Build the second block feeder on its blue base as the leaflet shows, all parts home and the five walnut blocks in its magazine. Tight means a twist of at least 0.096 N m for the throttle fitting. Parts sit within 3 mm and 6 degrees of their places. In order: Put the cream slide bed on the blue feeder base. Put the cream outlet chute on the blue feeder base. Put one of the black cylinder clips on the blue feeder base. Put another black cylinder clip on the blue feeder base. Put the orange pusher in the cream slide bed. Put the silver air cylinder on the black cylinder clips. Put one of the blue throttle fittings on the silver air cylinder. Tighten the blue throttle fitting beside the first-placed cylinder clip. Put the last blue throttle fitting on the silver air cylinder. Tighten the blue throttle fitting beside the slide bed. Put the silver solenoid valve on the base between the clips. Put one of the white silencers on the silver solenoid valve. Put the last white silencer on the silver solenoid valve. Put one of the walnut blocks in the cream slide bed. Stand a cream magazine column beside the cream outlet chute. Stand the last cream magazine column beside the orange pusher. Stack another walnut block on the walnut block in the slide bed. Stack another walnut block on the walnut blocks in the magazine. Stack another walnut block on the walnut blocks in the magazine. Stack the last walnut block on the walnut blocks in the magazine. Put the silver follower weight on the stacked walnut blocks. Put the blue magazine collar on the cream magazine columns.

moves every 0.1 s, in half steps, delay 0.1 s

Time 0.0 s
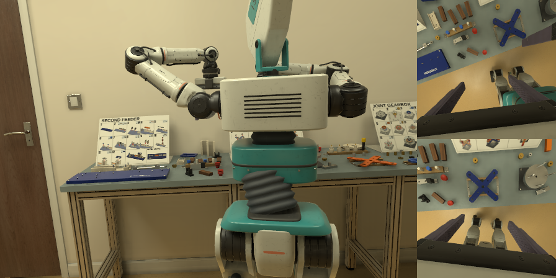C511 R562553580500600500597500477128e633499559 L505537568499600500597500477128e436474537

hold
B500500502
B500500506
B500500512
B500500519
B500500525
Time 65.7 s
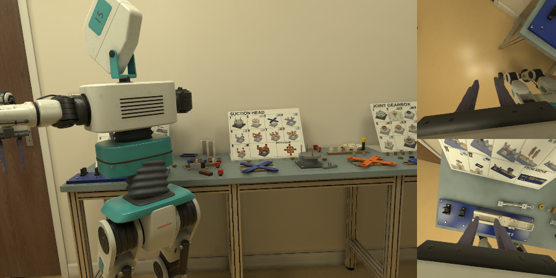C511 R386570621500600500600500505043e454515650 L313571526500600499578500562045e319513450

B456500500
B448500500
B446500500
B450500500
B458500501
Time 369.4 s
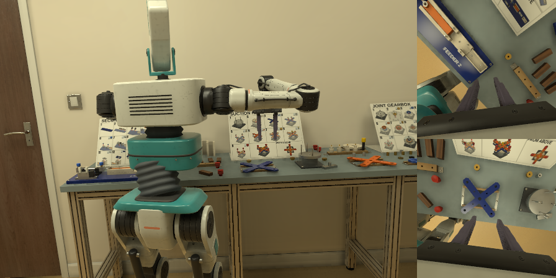C511 R569570597500600500600500498060e592519528 L456581610500600499557501582044e389528635

L596514478500516498500
L596514478500516498500
L596516480502516498500
L594518480500516498500
L582530482500514498500
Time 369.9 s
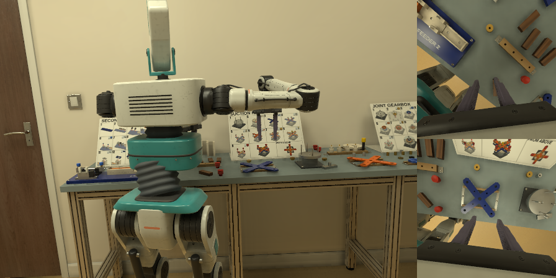C511 R569570597500600500600500498060e592519528 L482586603500600500569501572044e417530633

L564544485500510498500
L536546491500506498500
L510540500
L500526502
L498512502
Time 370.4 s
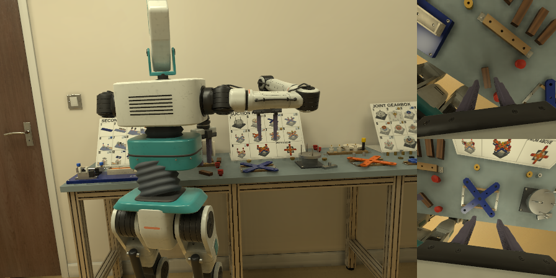C511 R569570597500600500600500498060e592519528 L493596600499600499574501568044e424534630

L500504500
hold
hold
hold
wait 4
L500510500
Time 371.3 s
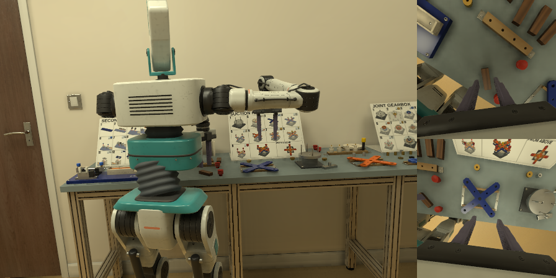C511 R569570597500600500600500498060e592519528 L493597600500600499574500568044e424534630

L500522500
L500534500
L500538498
L502532498
L502522498
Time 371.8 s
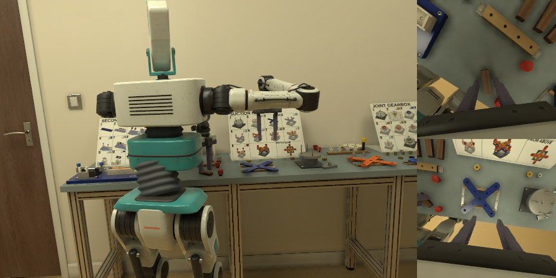C511 R569570597500600500600500498060e592519528 L493605600500600499574501568044e424538629

L502512500
hold
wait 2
L498500500500500500460
L498500500500500500460
L500500500500500500460
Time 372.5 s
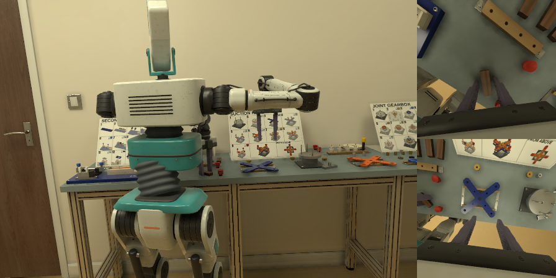C511 R569570597500600500600500498060e592519528 L494607600500600499574500568044e423539628

hold
L500500500500500500475
L500500500
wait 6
L500482500
L500462500
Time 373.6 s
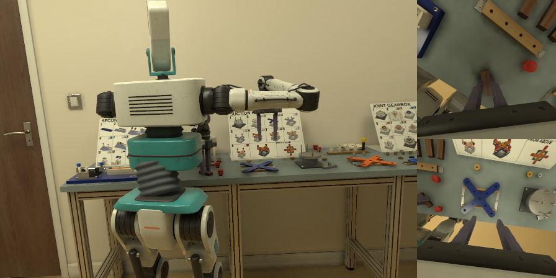C511 R569570597500600500600500498060e592519528 L494606600500600499574500568024e423538629

L500432500
L496412500
L472420511500498502500
L442442523500496502500
L421462532500496500500
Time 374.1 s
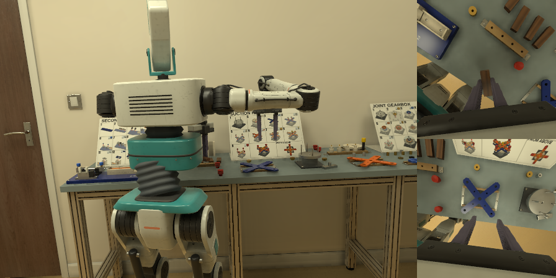C511 R569570597500600500600500498060e593519528 L487586603500600500573500569024e418529633

L409476534500496502500
L407480536500494502500e402470514
L407482536
L407482534498496502500
L407484534498494502500
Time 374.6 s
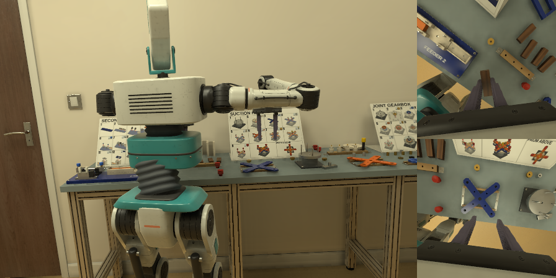C511 R569570597500600500600500498060e592518528 L462580612501600500570500572024e390523635

L407482538500494502500
L407482538500496502500
L407480536500496502500
L407480534500496502500
L407480534500496502500
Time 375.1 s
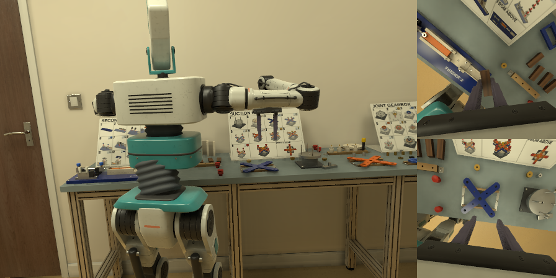C511 R569570597500600500600500498060e592518528 L436575623501600500566500575024e361520627

L407482536500494502500
L407482534500494502500
L405484528500494502500
L402490518500494502500
L400494508500492502500
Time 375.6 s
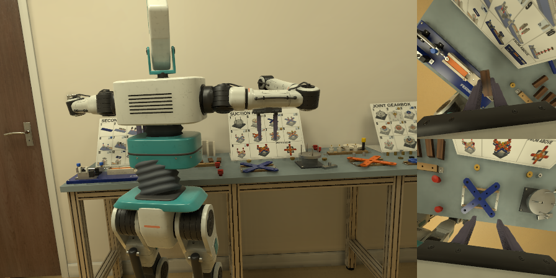C511 R569570597500600500600500498060e592518528 L410570631500600499562500578024e339517609

L400494504500490502500
L400494504500490502500
L398494504500492502500
L402494502500492502500
L424496502500492500500
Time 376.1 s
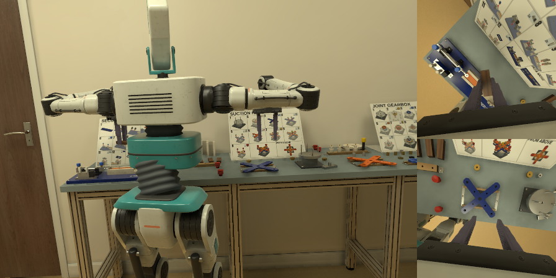C511 R569570597500600500600500498060e592518528 L382569632500600500555500583024e325514584

L452498503e489502464
L478498502500498502500
L494498500
hold
L500502500
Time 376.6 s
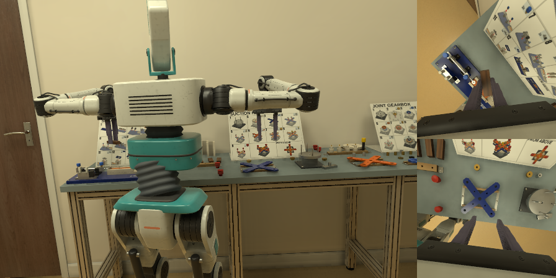C511 R569570597500600500600500498060e592519528 L375568632500600500553500585024e323514579

hold
hold
B500500503
B500500513
B500500527
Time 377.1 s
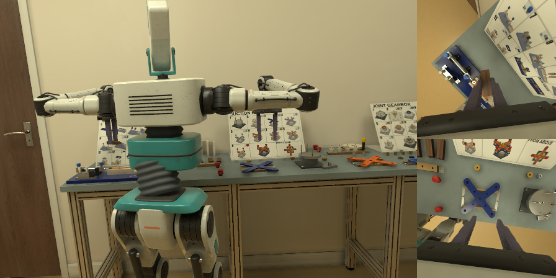C511 R568570599500600500600500500060e593519530 L374569631499600500552501585024e322514577

R498500502 L498500498 B500500541
B500500552
B500500561
L498500500 B500500568
R498498502 B500500572
